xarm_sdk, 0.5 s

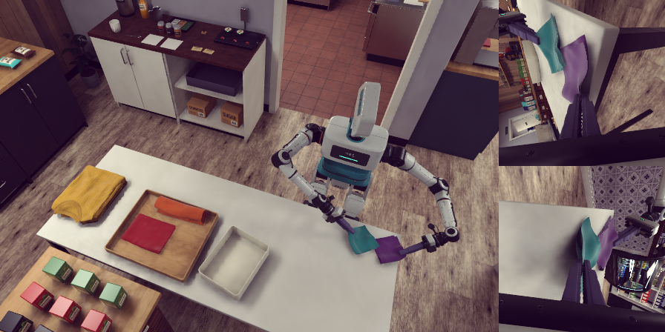R 440 133 40, 12 83 -55, 8 54 84, 5. L 450 409 19, 49 -74 -47, -26 39 -88, 3. Base. Camera 1506 -13 1721, -59 -25 -77, -39 92 -1
right.set_servo_cartesian([439.6, 133.0, 39.6, 123.1, -0.2, 171.8])
right.set_gripper_position(34)
left.set_servo_cartesian([450.5, 408.6, 19.3, -118.0, 0.2, -146.6])
left.set_gripper_position(20)
base.move(0.0, 0.0, 0.0)

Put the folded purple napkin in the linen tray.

right.set_servo_cartesian([440.6, 132.5, 47.3, 122.4, 0.0, 171.8])
right.set_gripper_position(44)
left.set_servo_cartesian([452.4, 405.9, 39.0, -119.3, 0.1, -146.7])
left.set_gripper_position(0)
base.move(0.1, 0.0, 0.0)
